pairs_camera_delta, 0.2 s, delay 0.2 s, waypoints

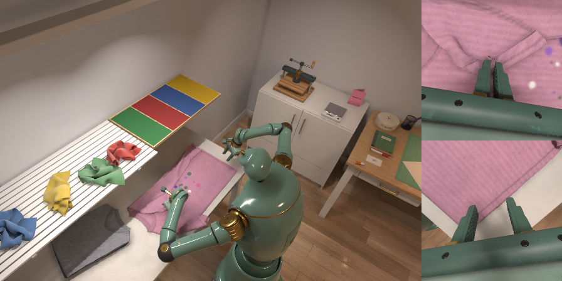R 102 100 1927, -42 63 65, -41 -77 49, 46. L -246 368 1720, -41 38 83, 69 -48 55, 7. Base. Camera 2302, 8 -71 -70

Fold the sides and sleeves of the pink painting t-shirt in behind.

R: position x=+0 y=+0 z=+1 | L: position x=+10 y=-1 z=-11 rotation rx=+0.0 ry=+0.0 rz=+0.1 grip=+25 | base forward=+0 left=+0 turn_left=+0.0
